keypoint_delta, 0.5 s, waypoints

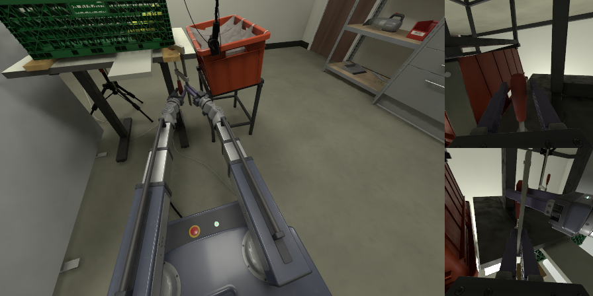R -194 401 792, -67 -24 70, -72 0 -69, 6. L -252 456 859, 8 -1 100, -100 0 8, 43. Camera 978, 0 76 65, 100 0 0

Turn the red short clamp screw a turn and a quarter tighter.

R500499500495503497503503505 L461500509588500500576500456
